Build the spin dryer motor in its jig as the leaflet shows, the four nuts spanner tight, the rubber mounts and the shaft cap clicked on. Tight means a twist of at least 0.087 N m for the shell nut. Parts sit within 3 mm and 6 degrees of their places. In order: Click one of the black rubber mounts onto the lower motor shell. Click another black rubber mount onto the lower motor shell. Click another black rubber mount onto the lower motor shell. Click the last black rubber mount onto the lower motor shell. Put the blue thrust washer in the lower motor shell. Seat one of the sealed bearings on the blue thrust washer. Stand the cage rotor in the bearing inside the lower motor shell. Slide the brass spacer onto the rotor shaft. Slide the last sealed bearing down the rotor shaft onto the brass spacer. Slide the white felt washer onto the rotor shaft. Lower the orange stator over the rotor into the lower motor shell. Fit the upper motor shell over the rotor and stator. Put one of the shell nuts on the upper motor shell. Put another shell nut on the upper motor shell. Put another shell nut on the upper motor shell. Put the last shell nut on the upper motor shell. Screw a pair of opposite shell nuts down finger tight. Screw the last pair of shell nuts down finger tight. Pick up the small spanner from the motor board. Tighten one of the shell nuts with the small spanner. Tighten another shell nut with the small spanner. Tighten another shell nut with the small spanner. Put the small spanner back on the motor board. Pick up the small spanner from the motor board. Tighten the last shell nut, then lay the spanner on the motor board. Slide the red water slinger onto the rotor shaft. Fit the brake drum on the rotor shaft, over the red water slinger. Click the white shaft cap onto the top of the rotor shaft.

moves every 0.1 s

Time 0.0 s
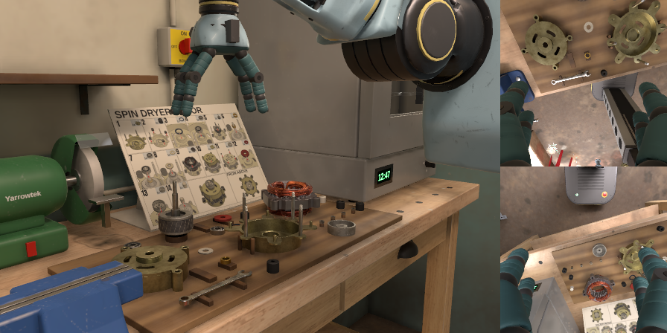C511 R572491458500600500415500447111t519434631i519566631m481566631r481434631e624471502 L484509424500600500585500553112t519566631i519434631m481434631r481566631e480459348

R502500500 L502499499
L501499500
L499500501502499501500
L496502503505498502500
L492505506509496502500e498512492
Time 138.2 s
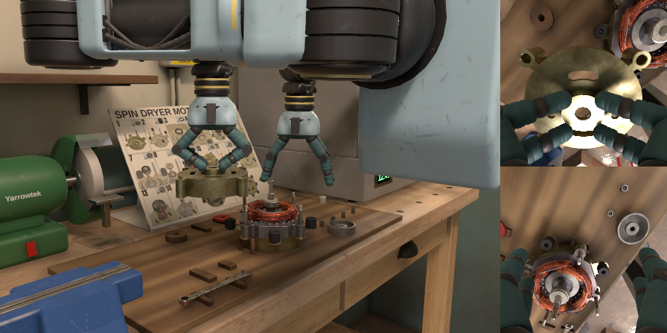C511 R520547474499600502598501481111t519434631i519566631m481566631r481434631e591481502 L482537441500600499600500504019t518517608i519482609m481482609r481517608e451484371

R516500516500460499500 L552474539
R516501516500460499500 L551480538
R516504516501459499500 L546490533
R516508515501459499500 L538503527
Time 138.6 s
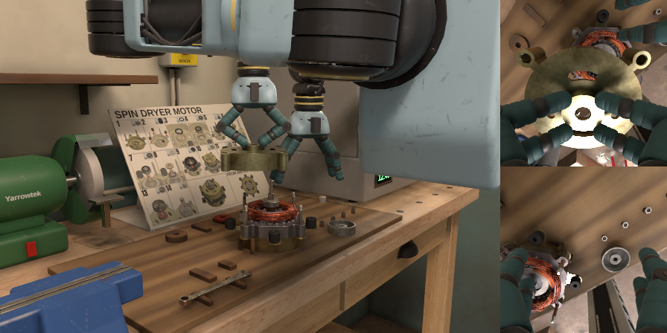C511 R526547480499600501596500529111t519434631i519566631m481566631r481434631e598482502 L499530454500600499600500504019t518517608i519482609m481482609r481517608e461481388

R515514513501462499500 L525520517
R512521511500467499500 L514534509
R508531508501474499500r500496498e506508500 L506539503
R506539507501481500500e500510500 L501535500
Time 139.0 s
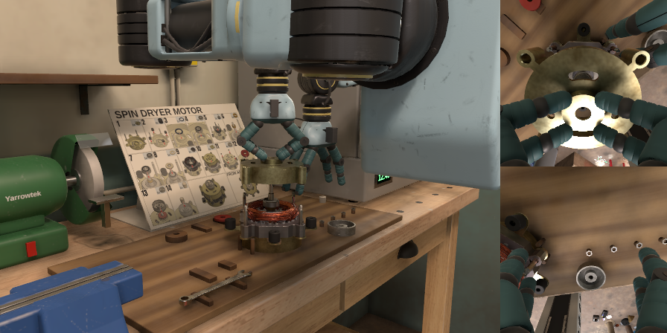C511 R530554485500600501576499565111t519434631i519566631m481566631r481435632e603485501 L506540459500600499600500504019t518517609i519482609m481482608r481517609e466485394

R504540504501488500500r500499499 L500523498
R503534502500493500500
R502521500
hold
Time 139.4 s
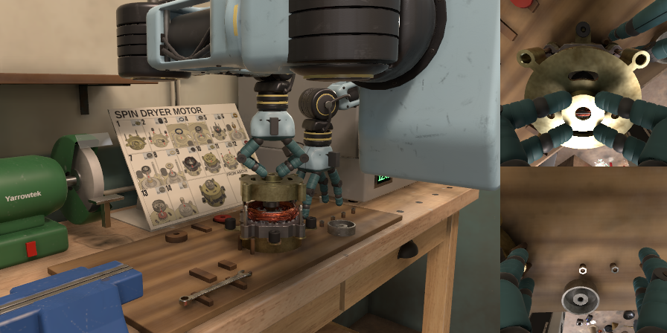C511 R531567487500600501568499573111t519434631i519566631m481566631r481434631e603488502 L506546459500600499600500504019t518517609i519482609m481482608r481517609e466488394

hold
hold
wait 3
L499498498
hold
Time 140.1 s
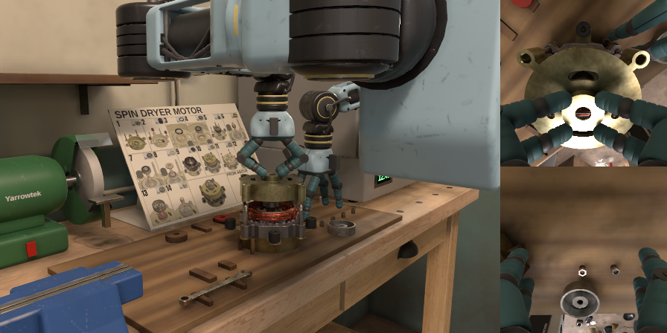C511 R532567487500600502568499573111t519434631i519566631m481566631r481434631e603488502 L506546459500600499600500504019t518517609i519482609m481482608r481517609e466488394

hold
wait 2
L499499497
L498499496501499500500
L498501496
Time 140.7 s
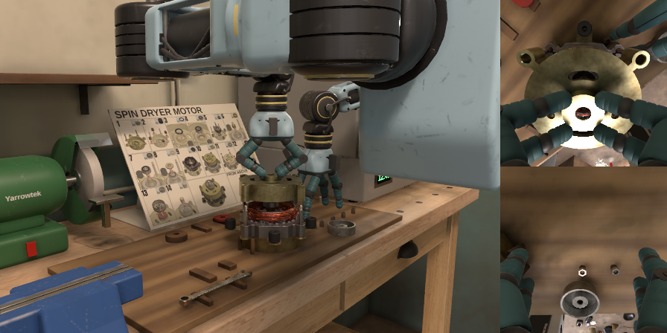C511 R532567487500600502568499573111t519434631i519566631m481566631r481434631e603488502 L505546459500600500600500504019t518517609i519482609m481482608r481517609e465488394

L498503497i500513490
L499505498
L500505498
L501505498
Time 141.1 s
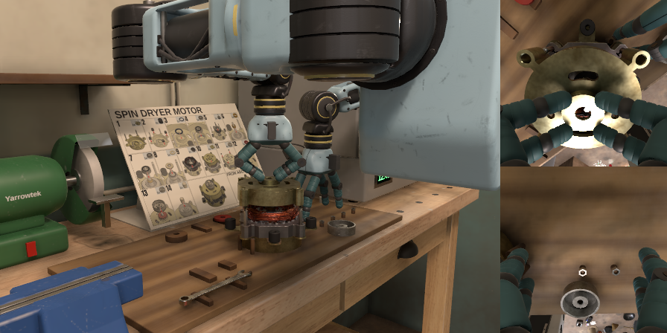C511 R531567486500600502568499573111t519434631i519566631m481566631r481434631e603488502 L505548459500600500600500505019t518517608i519482609m481482609r481517608e465489393

L501505498
L500498498
hold
hold
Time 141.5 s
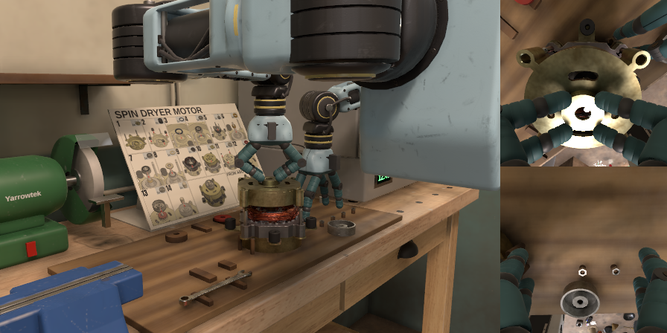C511 R532567486500600502568499573111t519434631i519566631m481566631r481434631e603488502 L505548459500600500600500505019t518517608i519482609m481482608r481517608e465489393

hold
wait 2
L501498499
L501496499
L501493499
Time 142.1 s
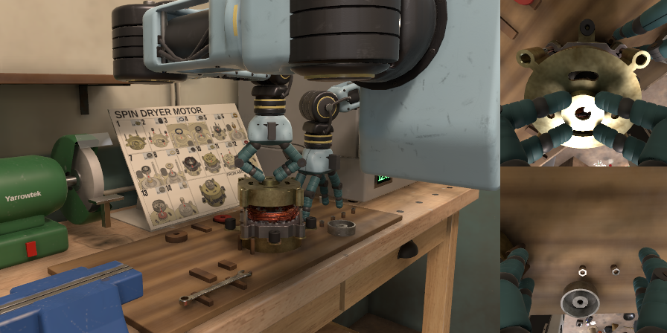C511 R531567487500600502568499573111t519434631i519566631m481566631r481434631e603488502 L505548459500600500600500505019t518517608i519482609m481482608r481517608e465489393

L501493498
hold
hold
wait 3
L500499498
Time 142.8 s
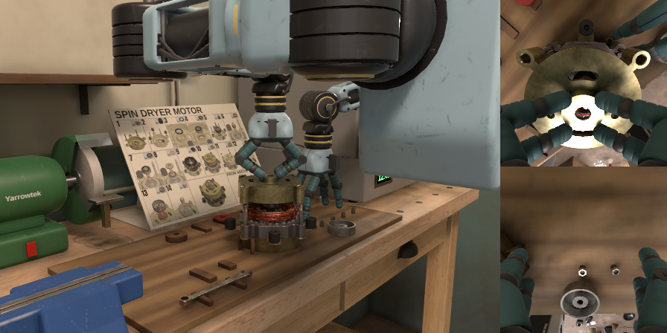C511 R531567487500600502568499573111t519434631i519566631m481566631r481434631e603488502 L505546459500600500600500505019t518517608i519482609m481482608r481517608e465488393

L500500498
L500503498
L500504498
L500505498
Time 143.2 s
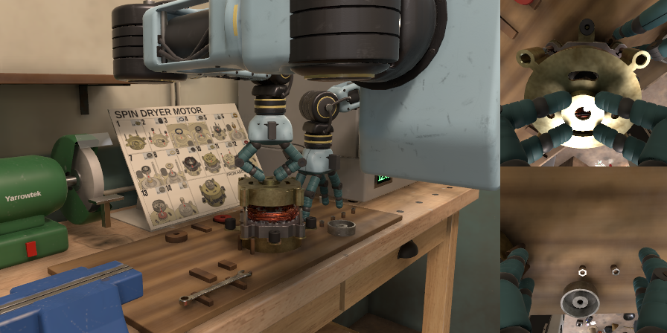C511 R531567487500600502568499573111t519434631i519566631m481566631r481434631e603488502 L505548459500600500600500505019t518517608i519482609m481482609r481517608e465489393

L500505498
L500506498
L500498499
L500498498
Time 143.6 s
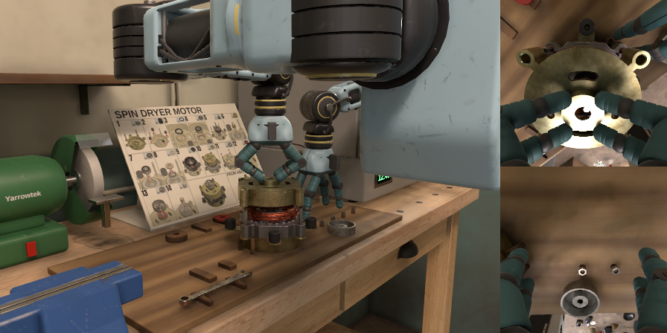C511 R532567486500600502568499573111t519434631i519566631m481566631r481434631e603488502 L505548459500600500600500505019t518517608i519482609m481482608r481517608e465489393

hold
hold
hold
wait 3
L501496499
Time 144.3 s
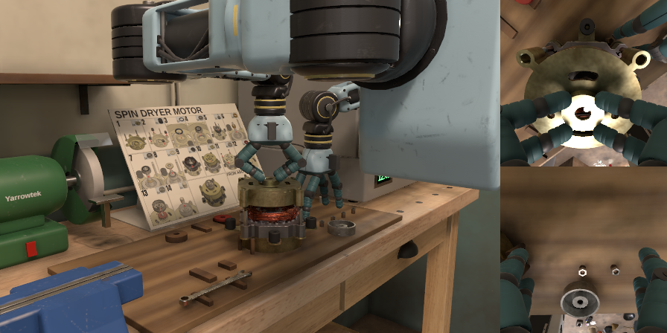C511 R531567487500600502568499573111t519434631i519566631m481566631r481434631e603488502 L505548458500600500600500505019t518517608i519482609m481482608r481517608e465489393

L502496500499501501500
L503496500
L503499500
L501502499
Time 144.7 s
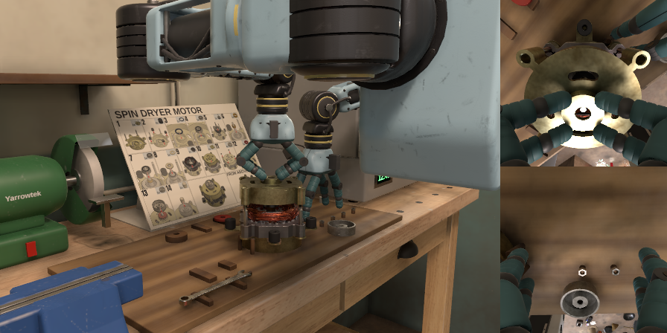C511 R532567487500600502568499573111t519434631i519566631m481566631r481434631e603488502 L506547459499600499600501504019t518517608i519482609m481482608r481517608e466488394

L500504499
L500505498
L500505498
L501505498
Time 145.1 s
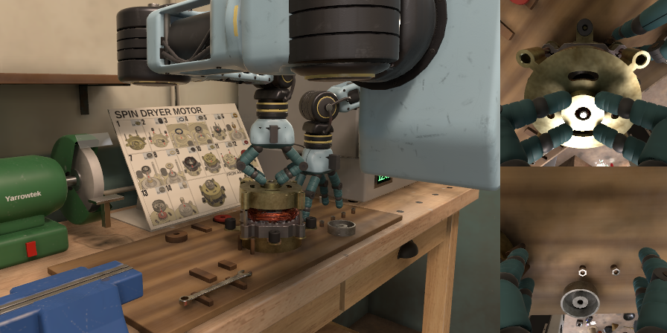C511 R531567486500600502568499573111t519434631i519566631m481566631r481434631e603488502 L506550459499600499600501504019t518517608i519482609m481482608r481517608e466489394

L501505498
L500505499
L500505498
L500505498
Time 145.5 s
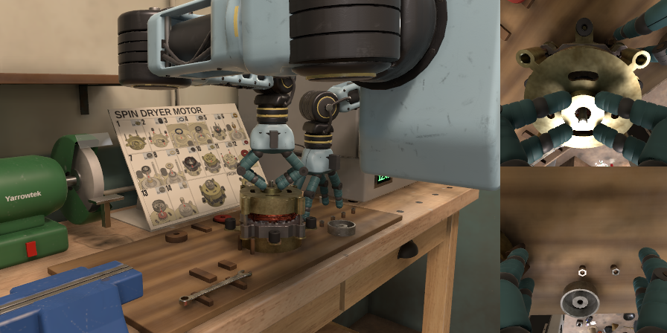C511 R531567487500600502568499573111t519434631i519566631m481566631r481434631e603488502 L506552459499600499600501504019t518517608i519482609m481482608r481517609e466490394

L500505498
L500505498
L500505498
L500505498
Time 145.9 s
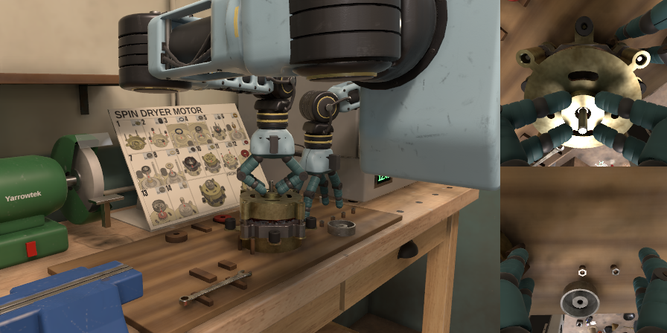C511 R532567487500600502568499573111t519434631i519566631m481566631r481434631e603488502 L506554459499600499600501504019t518517608i519482609m481482608r481517609e466491394

L500506498
L500506498i500514489m500512493
L500505499
L500505499
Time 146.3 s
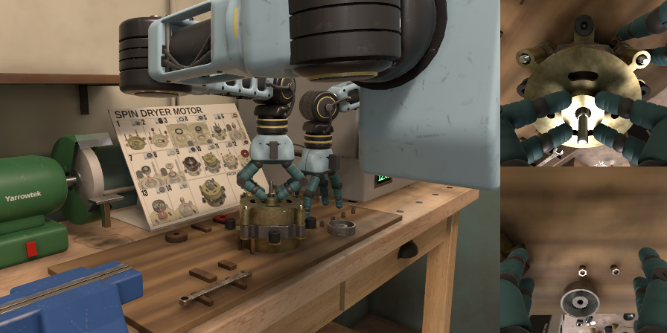C511 R531567487500600502568499573111t519434631i519566631m481566631r481434631e603488502 L506557459499600499600501504019t518517608i519482609m481482609r481517609e466493394

hold
hold
hold
R500503499499500500500t500503500i500497500m500496500r500504500 L500501498501500500500t500493496i500512491m500511494r500490494
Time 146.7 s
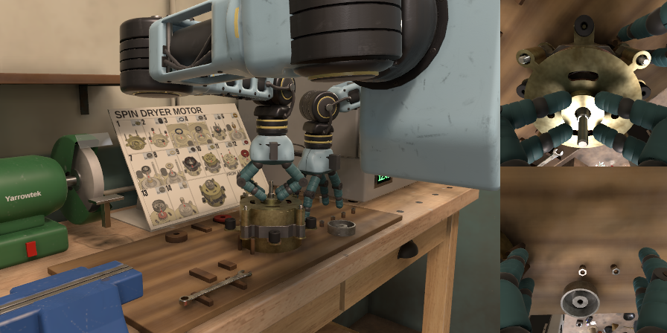C511 R532567486500600502568499573111t519434631i519566631m481566631r481434631e603488502 L506557459499600499600501504019t518517608i519482609m481482609r481517608e467493394

R500506499t500512500i500488500m500488500r500513500 L500501498501500499500t500497499i500505497m500505498r500496498
R500501499499499500500 L500495498t500501500i500499500m500499500r500501500
R499494498t500511500i500489500m500489500r500512500 L499488497t500503500i500497500m500497500r500503500
R499492498t500511500i500490500m500489500r500511500 L496476493t500505500i500495500m500495500r500505500
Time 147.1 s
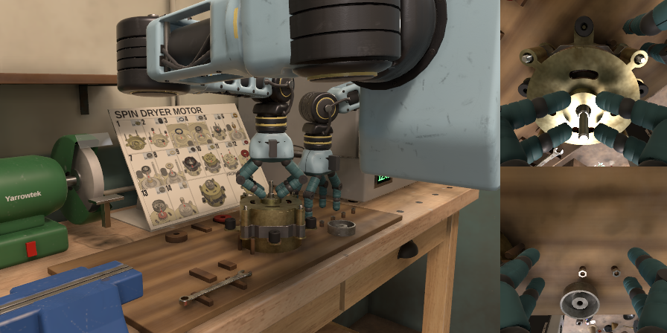C511 R531567487500600500567500574090t519447631i519553632m481553631r481448631e603489502 L505555459500600500600500504022t518519608i519481609m481480609r481519609e466492394

Rt500511498i500489499m500489499r500512496 L492467486i500496500m500496500
Rt500511492i500489495m500489494r500512491 L484467476t500503500
R500501499t500513486i500489489m500489488r500515485 L476472466r500502500
R500510499t500515483i500484482m500484482r500515484 L468481456t500501500
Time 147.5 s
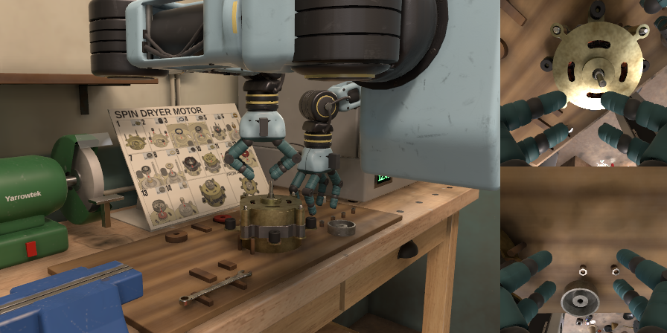C511 R531567487499600500567500574060t519464621i519540625m481539624r481464621e603488502 L500545451500600501600500504029t518522609i519477609m481477609r481522609e460488387

R500518499t500512487i500486485m500486485r500512487 L464487450
R500520498t500509491i500489488m500489489r500509491 L462491447
R501516498t500508495i500491492m500491493r500508494 L462493446
R501509499500500500500t500500499i500500499m500499499r500500499 L462493446
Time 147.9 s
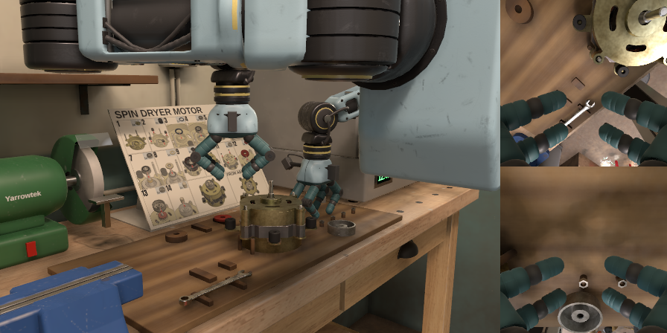C511 R531573486500600500567500574033t519476610i519525611m481525611r481476610e601491502 L487541433500600501600500504029t518523609i519477609m481477609r481523609e450486368

Rt500503498i500494497m500494497r500505497 L462494446
Rt500502499i500498498m500498498r500503499 L463495448
R500499499t500503499i500498498m500499498r500503499 L466496451
Rt500501500i500498499m500498499 L472499460
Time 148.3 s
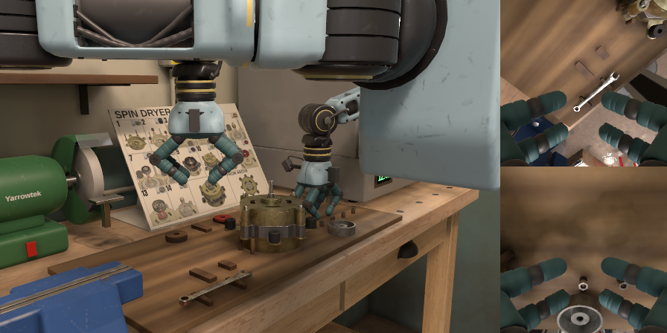C511 R531574486500600500567500574029t519478609i519523609m481523609r481478609e601491502 L474540416501600501600499504029t518523609i519477609m481477609r481523609e446486347

Rt500504498i500492496m500492496r500507497 L479501469
Rt500500501i500499500m500499500r500501500 L488501482
Rt500500501i500500501m500500501r500499501 L495501491
L499500497
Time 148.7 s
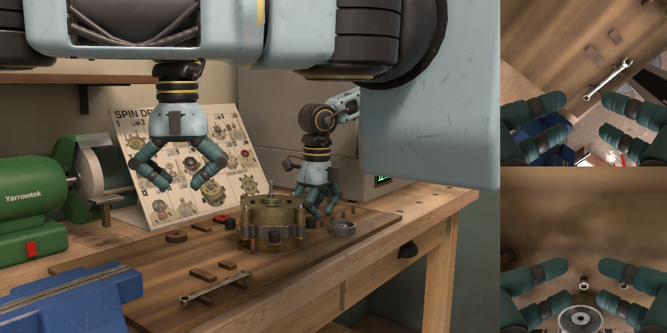C511 R531574486500600500567500574025t519479609i519521609m481520609r481480609e601491502 L470540410501600500600499504029t518523609i519477609m481477609r481523609e447486337

Ri500501501r500498501
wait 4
L501500500
hold
hold
hold
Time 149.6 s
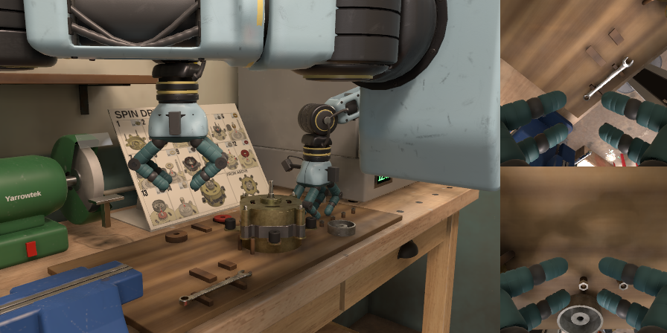C511 R531574486500600500567500574026t519479609i519521609m481521609r481479609e601491502 L470540410500600500600500504029t518523609i519477609m481477609r481523609e447486337

R500502499t500505500i500495500m500495500r500505500
R500504499
R500506499t500505500i500495500m500495500r500505500
R501506500t500505500i500495500m500495500r500505500
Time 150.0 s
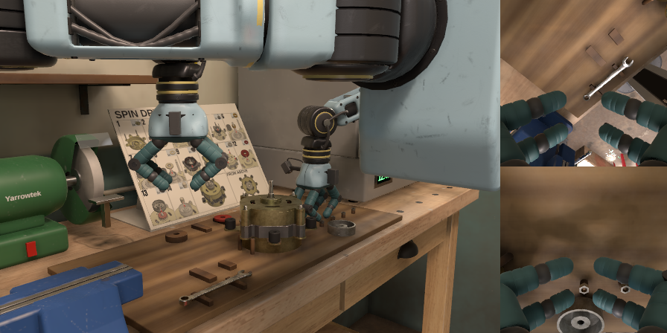C511 R531576486500600500567500574016t519484609i519516609m481516609r481484609e600492502 L470540410500600500600500504029t518523609i519477609m481477609r481523609e447486337

R501505500t500505500i500495500m500495500r500505500
Rt500505500i500495500m500495500r500505500
Rt500505500i500495500m500495500r500505500
Rt500505500i500495500m500495500r500505500
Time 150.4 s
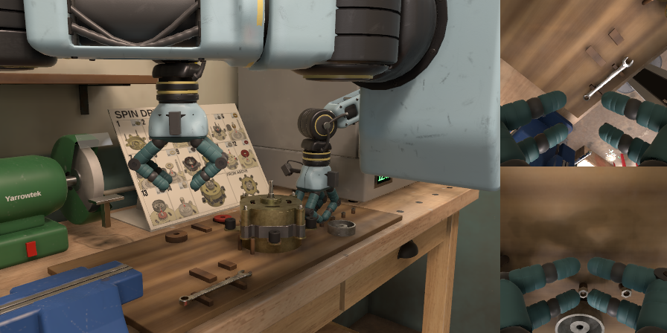C511 R531577487500600500567500574004t519490609i519511609m481510609r481489609e600492502 L470540410500600500600500504029t518523609i519477609m481477609r481523609e447486337

Rt500505500i500495500m500495500r500505500
Rt500505500i500495500m500499500r500503500
Rt500501499i500499499m500499499r500501499
Rt500502497i500496497m500496497r500504497
Rt500502498i500497498m500496498r500504498
R501499499
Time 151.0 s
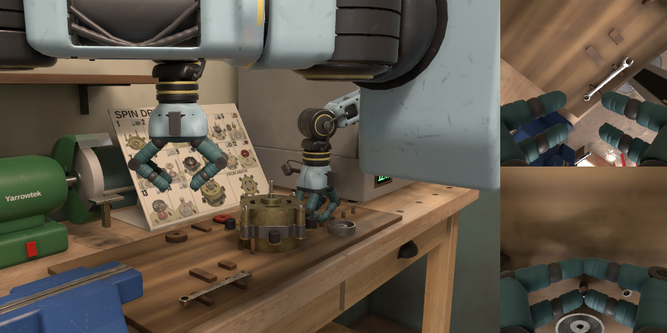C511 R531576486500600500567500574000t519494608i519507609m481508609r481492609e600492502 L470540410500600500600500504029t518523609i519477609m481477609r481523609e447486337

R500492499
R499484497
R494470493
R488459487500501500500 L501499499
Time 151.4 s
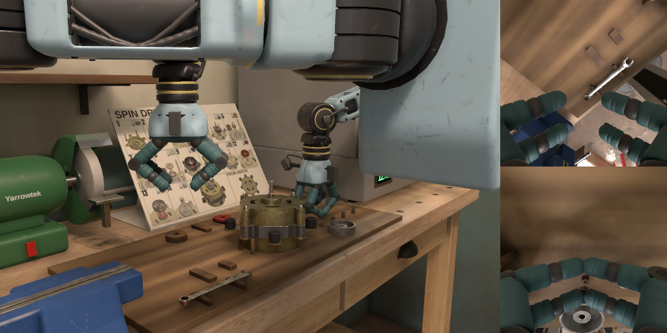C511 R530572486500600500567500574000t519494609i519507609m481508610r481492610e601491502 L470540410500600500600500504029t518523609i519477609m481477609r481523609e447486337

R478453479500503500500e479483502
R469453471500504500500t500501499i500498498
R463456465500505499500
R460459462500505499500
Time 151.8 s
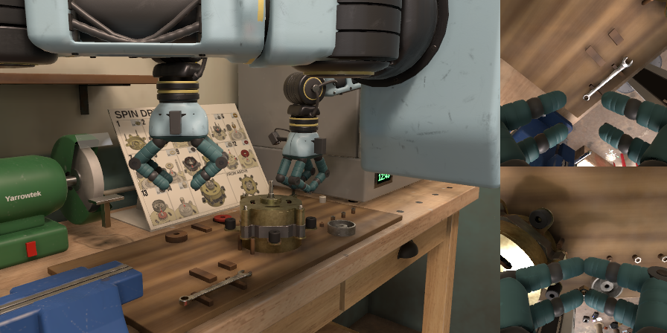C511 R521556477500600500570500571000t519494609i519507609m481508610r481492610e592485502 L470540410500600500600500504029t518523609i519477609m481477609r481523609e447486337

R457463459500506500500
R456468458500506500500e444486487
R454479455500506501500t500501499e442489482
R453492455500506501500e441495477
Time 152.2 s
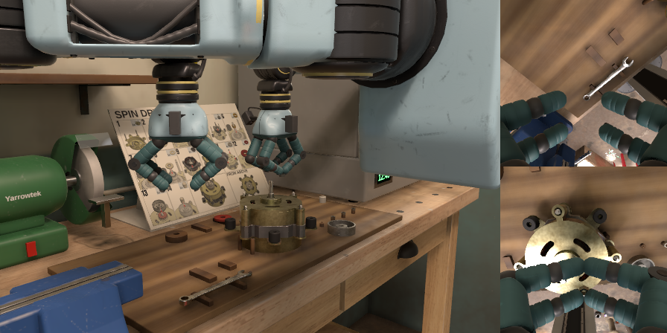C511 R506545463501600501575499566000t519494609i519507609m481508610r481492610e572480498 L470540410500600500600500504029t518523609i519477609m481477609r481523609e447486337

R456508458499506501500i500499499e446503475
R463520465499505501500
R476527476
R487527487
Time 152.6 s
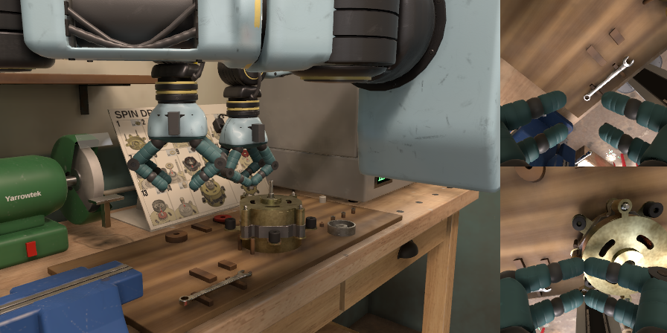C511 R492549450501600500579499561000t519494609i519507609m481508610r481492610e556482490 L470540410500600500600500504029t518523609i519477609m481477609r481523609e447486337

R496520495
R500511499
hold
hold
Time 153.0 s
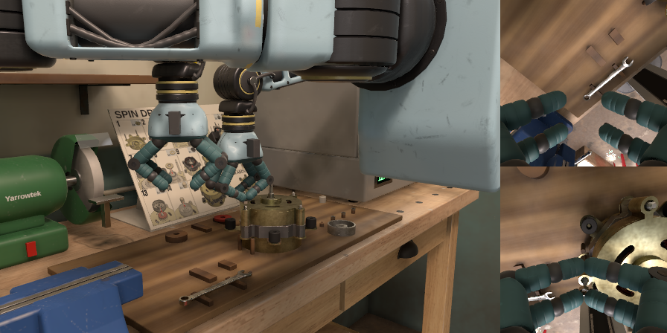C511 R490555449500600500579500561000t519494609i519507609m481508610r481492610e554485489 L470540410500600500600500504029t518523609i519477609m481477609r481523609e447486337

hold
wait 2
R502499501
hold
R502500501
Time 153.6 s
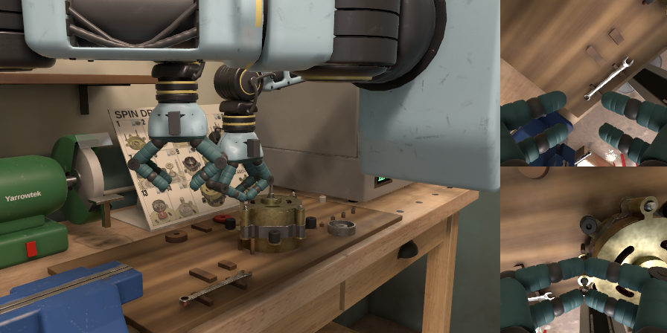C511 R491555449500600500579500561000t519494609i519507609m481508610r481492610e554485489 L470540410500600500600500504029t518523609i519477609m481477609r481523609e447486337

hold
hold
hold
R501499501i500498499
R501499502
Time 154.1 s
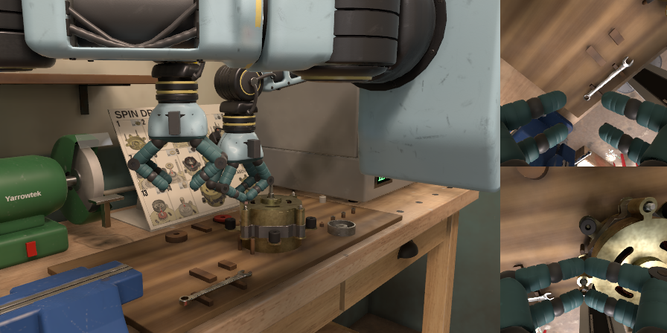C511 R491555449500600500579500561000t519494609i519507609m481508610r481492610e555485489 L470540410500600500600500504029t518523609i519477609m481477609r481523609e447486337

R500500502
R501503501
R501505500
R501506500
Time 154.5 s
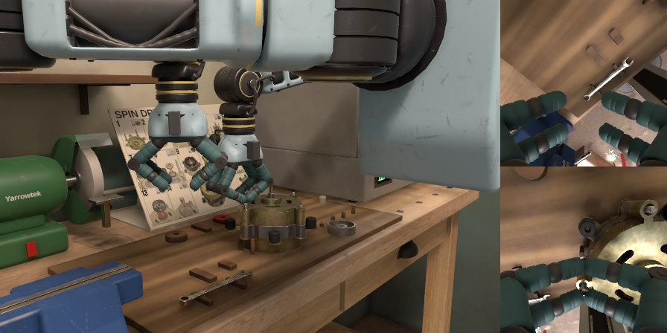C511 R490556450500600500579500561000t519494609i519507609m481508610r481492610e555485489 L470540410500600500600500504029t518523609i519477609m481477609r481523609e447486337

R501505500
hold
R501499500
R502499500
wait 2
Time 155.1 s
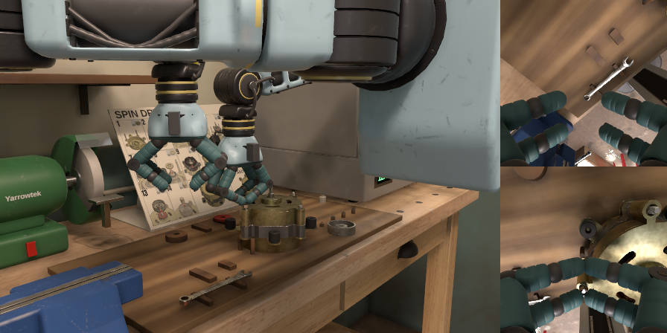C511 R490557450500600500579500561000t519494609i519507609m481508610r481492610e554486489 L470540410501600500600499504029t518523609i519477609m481477609r481523609e447486337

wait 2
R502496500
R502493500
R502493500
hold
